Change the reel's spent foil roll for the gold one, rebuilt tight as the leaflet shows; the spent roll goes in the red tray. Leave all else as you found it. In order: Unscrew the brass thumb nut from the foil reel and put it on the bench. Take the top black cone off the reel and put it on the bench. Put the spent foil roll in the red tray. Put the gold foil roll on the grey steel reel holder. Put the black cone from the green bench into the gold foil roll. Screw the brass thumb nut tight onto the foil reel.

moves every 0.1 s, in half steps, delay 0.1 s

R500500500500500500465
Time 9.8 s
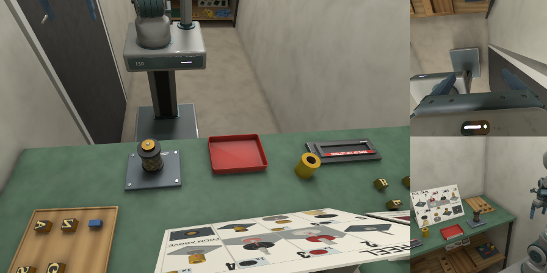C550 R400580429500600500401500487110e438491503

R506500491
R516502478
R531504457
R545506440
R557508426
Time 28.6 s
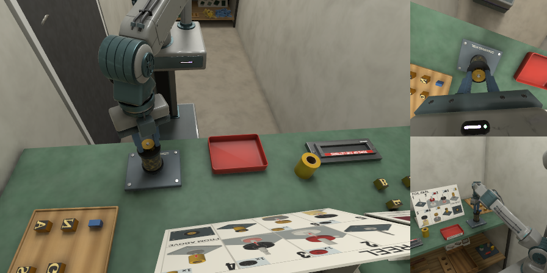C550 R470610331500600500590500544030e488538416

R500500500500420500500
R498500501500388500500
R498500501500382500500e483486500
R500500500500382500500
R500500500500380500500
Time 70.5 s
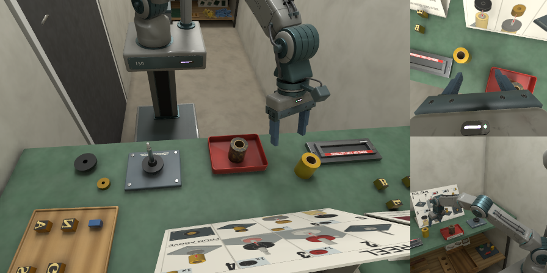C550 R562610341520592467412503454075e509536436

R551496492484478495500
R538498494488484497500
R523498498490490497500
R514498499495494496500
R507500500
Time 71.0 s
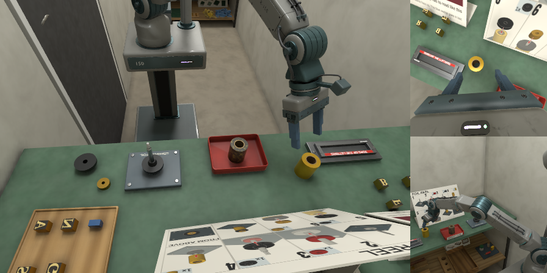C550 R571610340528588461418500442075e510537436

R504500499499498498500
hold
hold
hold
R505514496500500500496
R511530492
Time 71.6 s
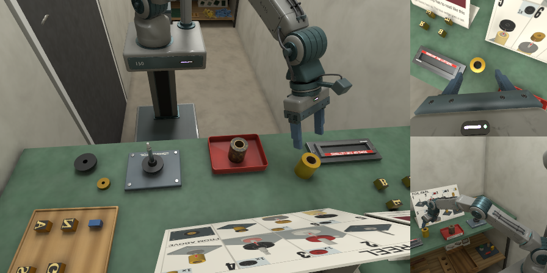C550 R572610340529587461419501441075e510537436

R520554483
R525564477
R522562476
R519550479
R511534484
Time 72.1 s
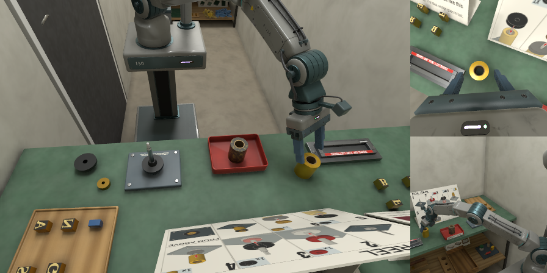C550 R577623335529588461419500441071e514552429

R507522490
R502512493
R502506496
hold
hold
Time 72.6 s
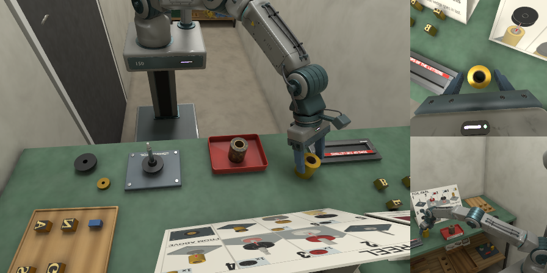C550 R578628333529587461419500441071e514556427

hold
R497500500500500500470
hold
hold
hold
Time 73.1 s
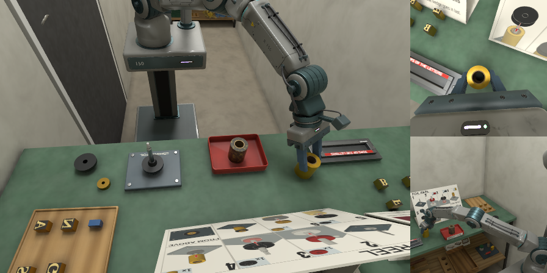C550 R578628333529587461419501441048e514556427

R500498500
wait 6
R494480509
R487460517e502458523
R479430525
R476412528
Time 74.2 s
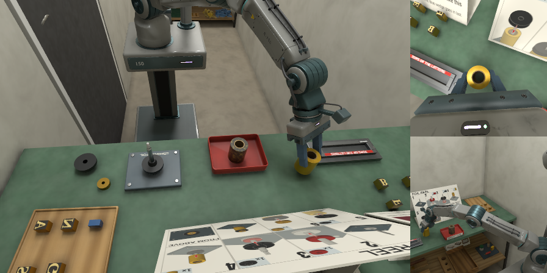C550 R577623335529587461419501441048e514552429

R481392519
R487386509
R481392501
R463406500501502502500
R432434498500504500500
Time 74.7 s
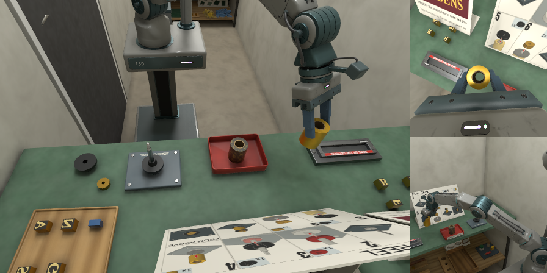C550 R572597338529587461419500441048e510536435

R406464494500506500500
R390488492500508500500
R383496489500508500500
R381500491500508500500e455454513
R381500491501508502500
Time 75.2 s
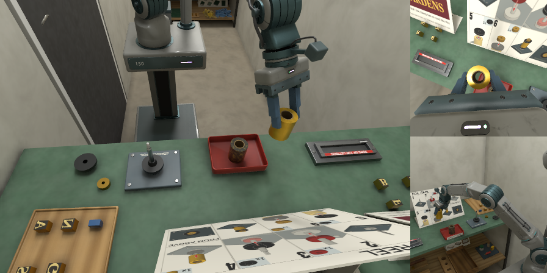C550 R547590336527587459416501446048e498522439

R382500492501508502500
R381500491500508500500
R381500491500508500500
R382498492500508500500
R384500491501506502500
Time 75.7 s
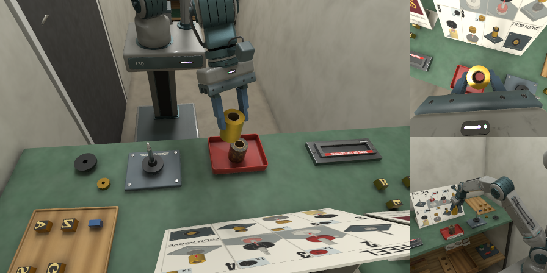C550 R517590334524587457412500452048e486512440

R386500490500506500500
R384498488500508500500
R384496488500508500500e459488495
R386496490501508502500
R394502491500508500500
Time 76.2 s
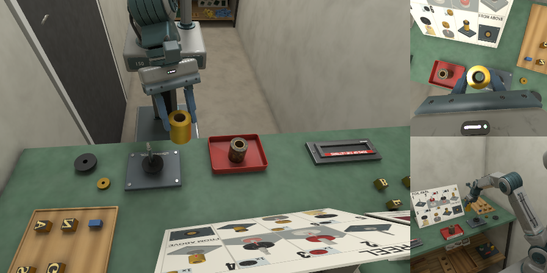C550 R485590331520588456409500458048e471508439

R415504493500506500500
R440506497500504500500
R467512499
R484518502
R493514500
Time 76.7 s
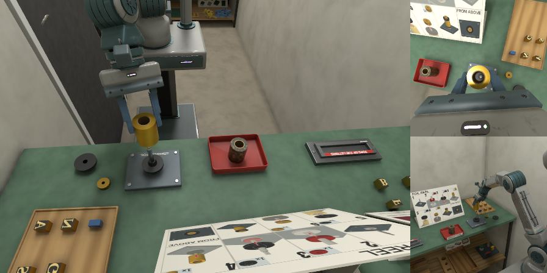C550 R471592330519588456408500461048e466507437

R497508500
R500502500
hold
hold
R500518500
R502538499
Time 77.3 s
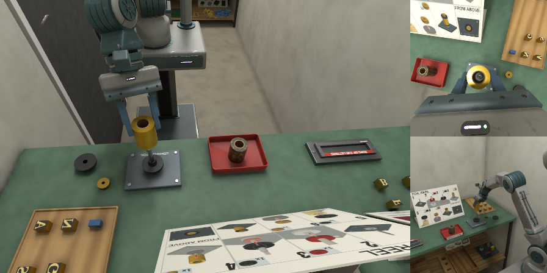C550 R470594330519588456408500461048e465508436

R500558500
R500566503
R497566502
R498562501
R500548500
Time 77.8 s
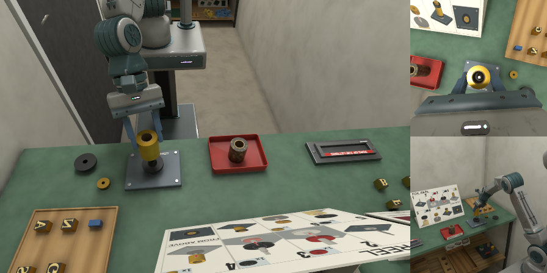C550 R470608330519588456408500461048e465511431

R501536502
R500526503
R500522503
R500514500
R500508500
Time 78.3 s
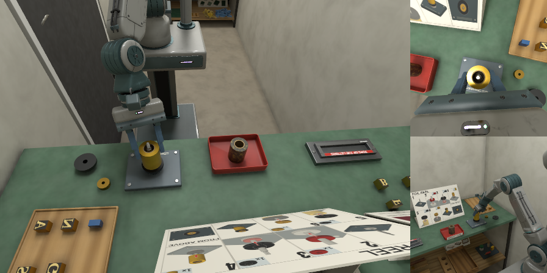C550 R470617330519588456408500461048e463514427

R500502500e507502500
hold
hold
hold
R500502500500500500524
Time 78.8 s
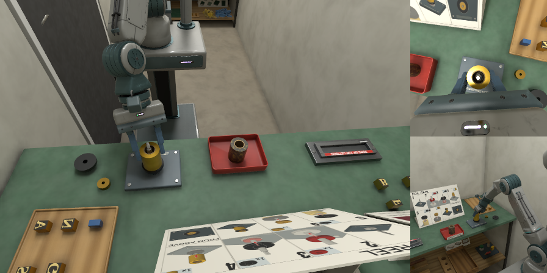C550 R470618330519588455408500461048e464515427

hold
hold
hold
R500490500
R500472500
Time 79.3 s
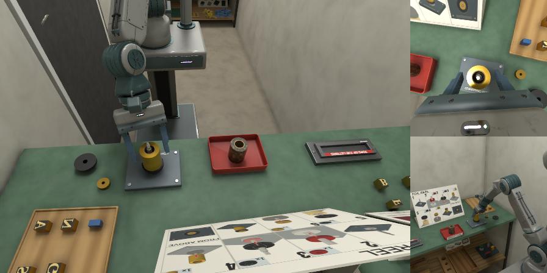C550 R470618330519588456408500461072e464515427

R497448500
R496428501
R482428503504500502508
R464444504511500504500
R435468503519500509500
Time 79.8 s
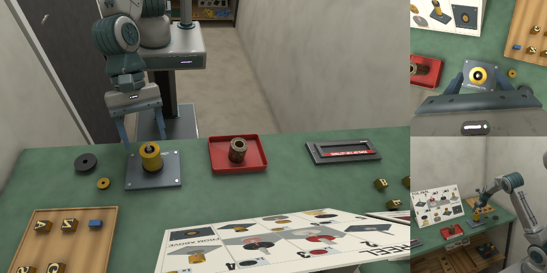C550 R468604330518588457408500461072e465511432

R409488505526500511500
R389500507531500512500
R383504509532500513500
R384510511532500513500e476544448
R391516511533500515500
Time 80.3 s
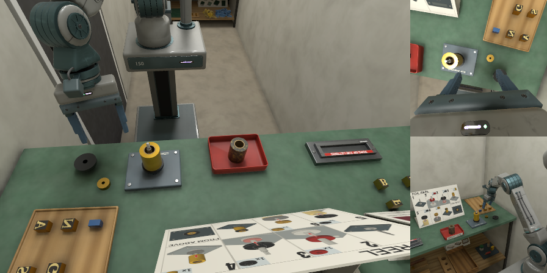C550 R440602332508598482408500461080e459517423

R406526510531500512500
R425540506524500509500
R446552505515500507500
R470560503
R484552502
